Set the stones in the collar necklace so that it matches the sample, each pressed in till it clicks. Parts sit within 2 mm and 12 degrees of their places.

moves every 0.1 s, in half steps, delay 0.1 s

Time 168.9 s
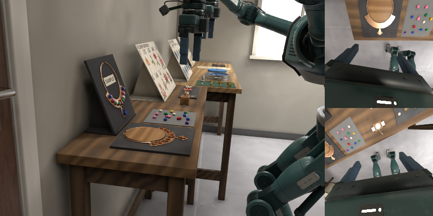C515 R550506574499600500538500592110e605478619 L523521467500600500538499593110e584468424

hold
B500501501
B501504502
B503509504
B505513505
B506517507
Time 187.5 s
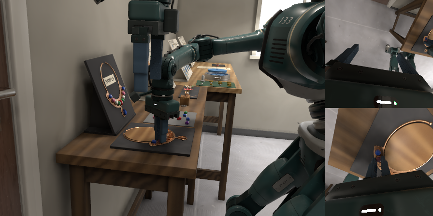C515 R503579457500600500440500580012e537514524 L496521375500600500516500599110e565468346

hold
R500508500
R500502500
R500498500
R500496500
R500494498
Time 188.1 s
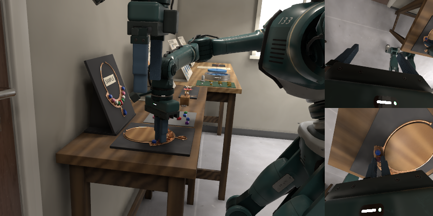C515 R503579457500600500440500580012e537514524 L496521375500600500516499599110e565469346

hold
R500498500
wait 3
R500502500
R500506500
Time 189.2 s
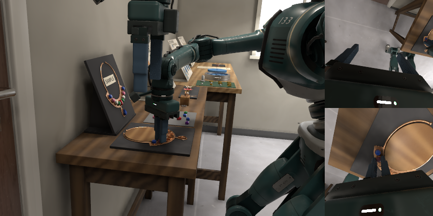C515 R503579457500600500440500580016e537514524 L496521375500600500516500599110e565468346

hold
R500498500
R500490500
R501478502
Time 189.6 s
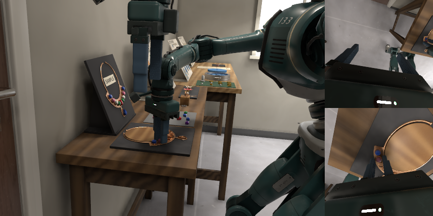C515 R503579457500600500440500580021e537514524 L496521375500600500516500599110e565468346

R502468509
R503464521500498500500
R508472543e500480548
R511484563e506484567
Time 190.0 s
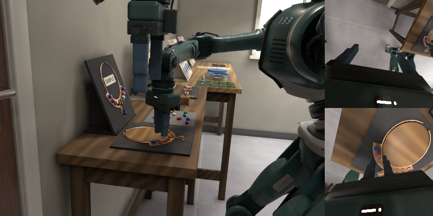C515 R504573459500600500440500580021e537511527 L496521375500600500516499599110e565468346

R514490584500498500500e512488583
R516492599500496498500
R517494603
R519498604500498500500
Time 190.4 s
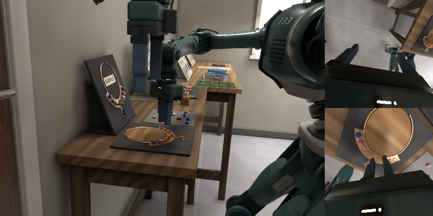C515 R506570477500600500438500579021e539509545 L496521375500600500516499599110e565468346

R519502604500496500500
R519504604e545490584
R517506603500498498500
R517508603500496498500
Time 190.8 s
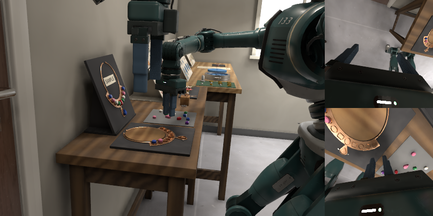C515 R510570499499600499436500577021e548508565 L496521375500600500516499599110e565469346

R519514606
R519516604502498500500
R516516593502498500500
R513516578
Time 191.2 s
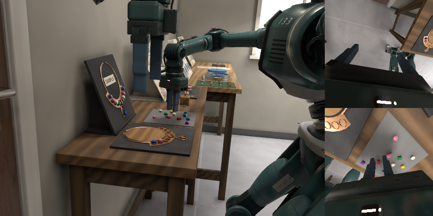C515 R515573525499600500435500576021e565508583 L496521375500600500516499599110e565469346

R510516558500498498500
R507512539
R503506519
Re503494503
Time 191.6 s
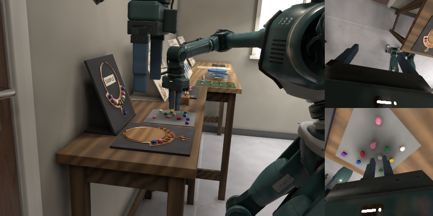C515 R516576535500600500434500575021e570509587 L496521375500600500516499599110e565469346

hold
hold
R500514498
R500526498
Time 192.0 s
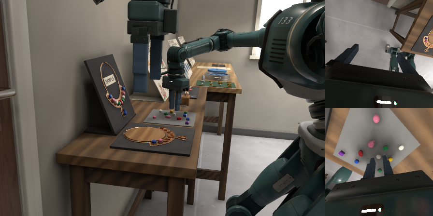C515 R516576536500600500434500575021e570508588 L496521375500600500516500599110e565468346

R500526500
R498516500
R500508500
hold
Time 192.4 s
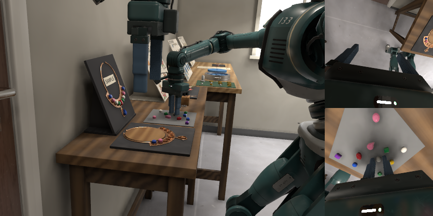C515 R516581536500600500434500575021e570510587 L496521375500600500516500599110e565468346

hold
R500500500500500500486
hold
hold
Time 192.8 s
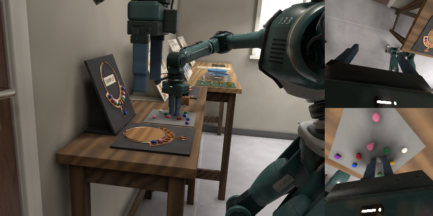C515 R516581536500600500434500575017e570510587 L496521375500600500516500599110e565468346

hold
R500498498
R500490498
R499478498
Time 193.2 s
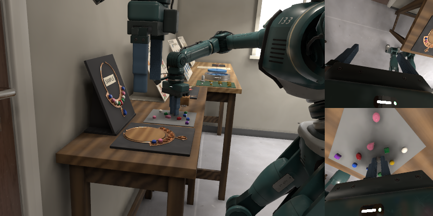C515 R517581536500600500434500575012e570510587 L496521375500600500516500599110e565468346

R498468491
R497464481500498500500
R493470461500496500500
R492480440500496500500e462490472
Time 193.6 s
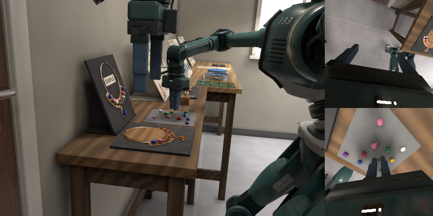C515 R516573531500600500433500574012e567508586 L496521375500600500516500599110e565468346

R489488421500496500500e449496458
R487488406500494500500e443498448
R486490401500492500500e440502437
R486492401500492502500e442500434
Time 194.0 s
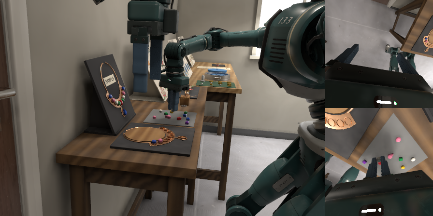C515 R514571515500600500430500572012e559507578 L496521375500600500516500599110e565468346

R488498402500494502500
R488498402498494500500
R486500401498494500500
R486506401500494500500
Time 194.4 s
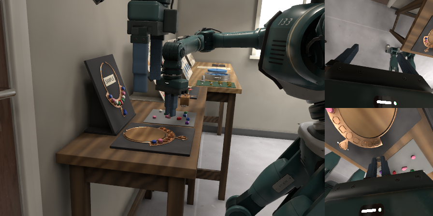C515 R511570493500600500427500568012e547508562 L496521375500600500516500599110e565469346

R486510400500494500500
R488510402500494502500e473504413
R489512413500494502500e479502418
R490514425500494502500
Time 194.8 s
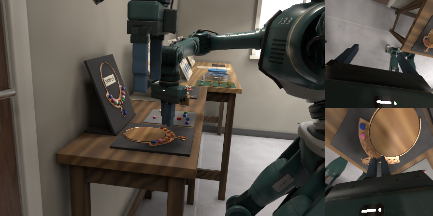C515 R508572472500600500424500565012e539510543 L496521375500600500516500599110e565468346

R491514444498496500500
R495508464
R498504483
R499502496500498502500
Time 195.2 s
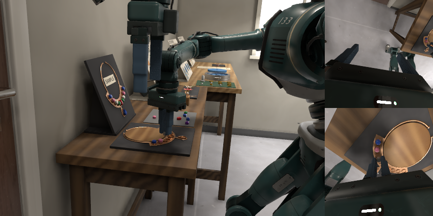C515 R507575461500600500422500563012e537511531 L496521375500600500516500599110e565468346

hold
R500500502500500500500
R500502500
R500510500
R500520498
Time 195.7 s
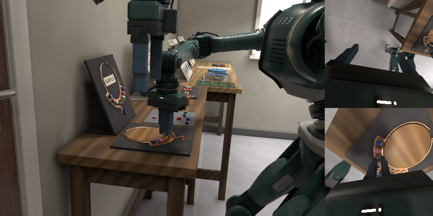C515 R507575461500600500422500562012e537512530 L496521375500600500516500599110e565468346

R500520498
R500514500
R500510500
R500510500
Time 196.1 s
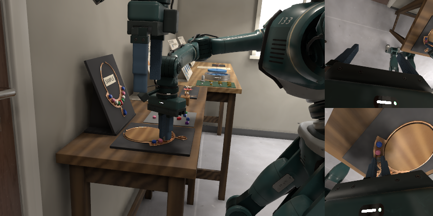C515 R507579461500600500422500562012e537514530 L496521375500600500516500599110e565468346

R500510500
R500512500
R500514500
hold
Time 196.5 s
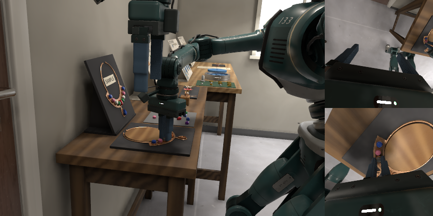C515 R507579461500600500422500562012e537514530 L496521375500600500516500599110e565468346

hold
R500508500
R500502500
R500498500
R500496500500498500500
R500494500
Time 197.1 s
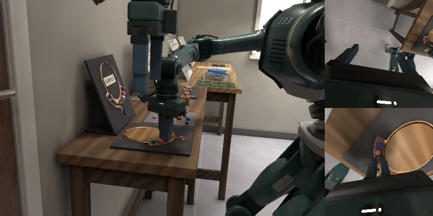C515 R507579461500600500422500562012e537514530 L496521375500600500516499599110e565469346

hold
hold
hold
R500504500
R500506500
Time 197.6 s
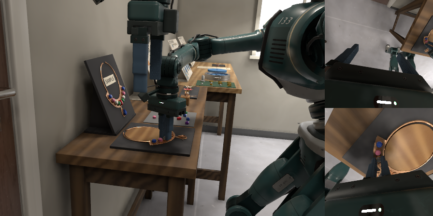C515 R507578461500600500421500562012e537514530 L496521375500600500516500599110e565468346

hold
R500502500500500500515
R500502500500500500510
hold
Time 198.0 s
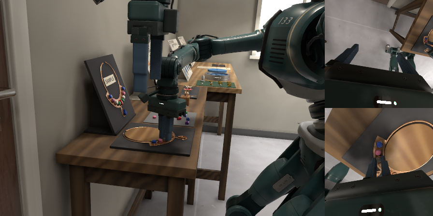C515 R507579461500600500421500562018e537514530 L496521375500600500516500599110e565468346

hold
R500498500
R500490500
R502478500
R504468509
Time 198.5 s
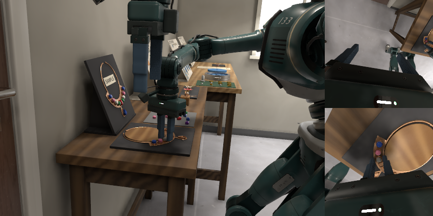C515 R507578461500600500421500562022e537514530 L496521375500600500516500599110e565468346

R505464520500498500500
R509474539500496500500e502480540
R514484557500494500500e508480560
R522490578500494500500
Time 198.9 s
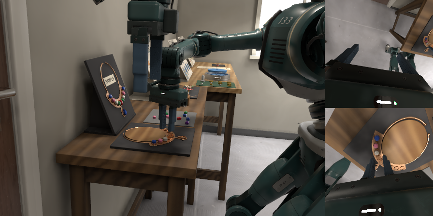C515 R508572465499600500420500561022e537510535 L496521375500600500516499599110e565468346

R525492591500492498500
R525494595500492498500
R525498595500492500500
R525500595500492500500
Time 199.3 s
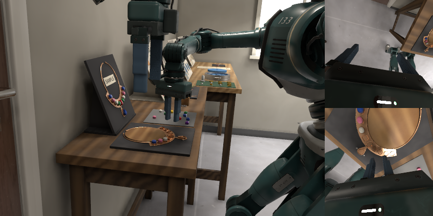C515 R514570486500600499417500556022e545508559 L496521375500600500516499599110e565468346

R525502595500492498500e548490580
R525502595502490499500
R525504595502490499500
R527508596500492500500
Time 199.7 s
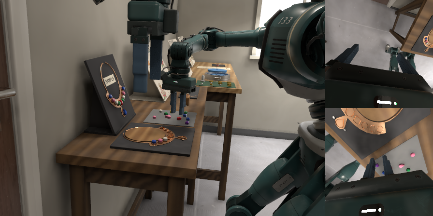C515 R518570505500600500414500550022e553507572 L496521375500600501516499599110e565468346

R527510596500492500500
R525512595500492498500
R524514593500492498500
R522516586500492500500e566490541
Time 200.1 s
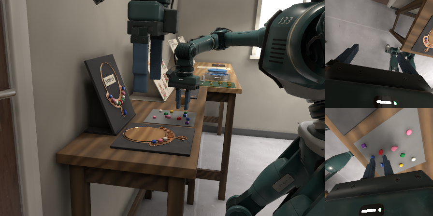C515 R524572526500600499411500545022e568507586 L496521375500600501516499599110e565468346

R521516573502494500500e558490533
R515512553502496500500e542500521
R510510535
R504506517500498500500
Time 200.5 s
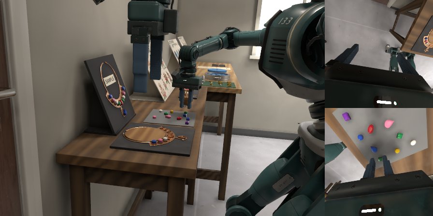C515 R528575541499600500409500540022e581506594 L496521375500600500516499599110e565469346

hold
hold
hold
R500514500500504498500
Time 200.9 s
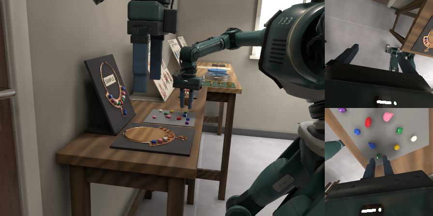C515 R529576544499600500408500540022e583506595 L496521375500600500516500599110e565469346

R502526500
R502526500500504500500
R500516500
R500508500
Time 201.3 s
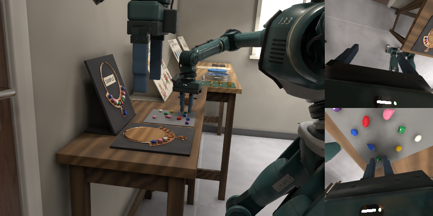C515 R529581544500600500409500542022e582508594 L496521375500600500516500599110e565469346

hold
hold
R500500500500500500485
hold
hold
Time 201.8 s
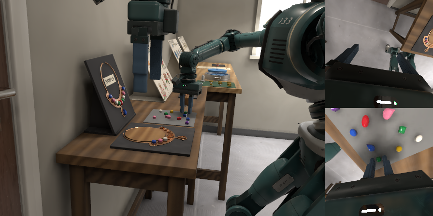C515 R529581544500600500409500542022e582508594 L496521375500600500516500599110e565469346

hold
R500498500
R500490500
R500480498
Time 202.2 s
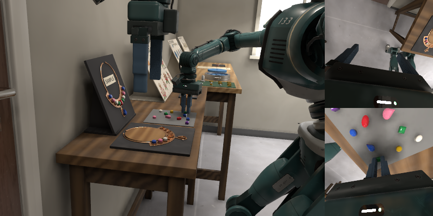C515 R529581544500600500409500542011e582508594 L496521375500600500516500599110e565469346

R499468489
R493462478
R488470458
R483482438
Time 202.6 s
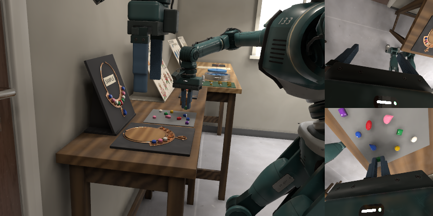C515 R528574540500600500409500542011e579506593 L496521375500600500516500599110e565469346

R477486418e430494460
R475488403
R475490397
R473494396
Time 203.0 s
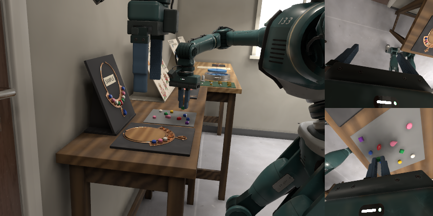C515 R523571521500600500409500542011e563506582 L496521375500600500516500599110e565468346

R472496398
R474500399
R475502397498498501500e441504417
R475504397e446500412
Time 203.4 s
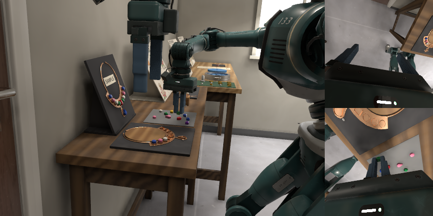C515 R518570502501600500409500542011e551508569 L496521375500600500516500599110e565468346

R473506396
R474510399
R478514408
R481514421
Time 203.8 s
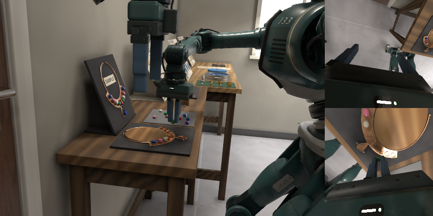C515 R513572479500600500409500541011e541509549 L496521375500600500516500599110e565468346

R484512442
R488510464
R494506482500500500500
hold
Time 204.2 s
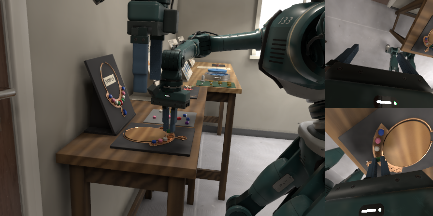C515 R510575466500600500409500541011e538511536 L496521375500600500516500599110e565468346

hold
hold
hold
R502510500500498500500
R502520500
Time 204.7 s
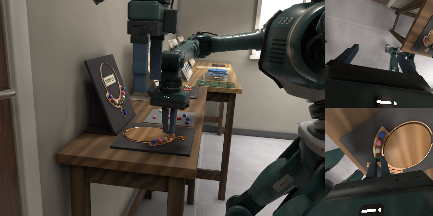C515 R509575465500600500409500541011e538512535 L496521375500600500516500599110e565468346

R502520500
R500514500
R500512500
R500510500
